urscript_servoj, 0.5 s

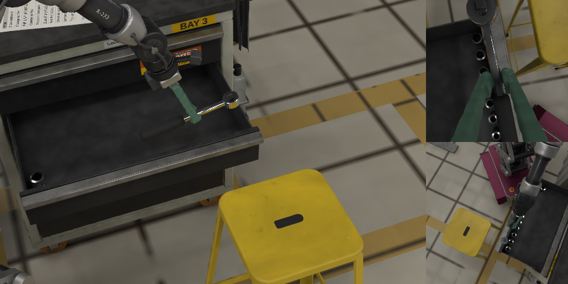R joints 13 52 -17 90 17 19 8, 631 -298 820, 25 -24 -94, -70 -71 0, 13. Torso joints 176. Camera -416 -872 1974, 62 31 -73, 42 -91 -2
servoj([0.2301, 0.9161, -0.2905, 1.5784, 0.3012, 0.3319, 0.1426])
rq_move(221)
set_torso([0.176])

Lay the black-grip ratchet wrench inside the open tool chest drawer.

servoj([0.0336, 0.9628, -0.3528, 1.5873, 0.3229, 0.3268, 0.2938])
rq_move(254)
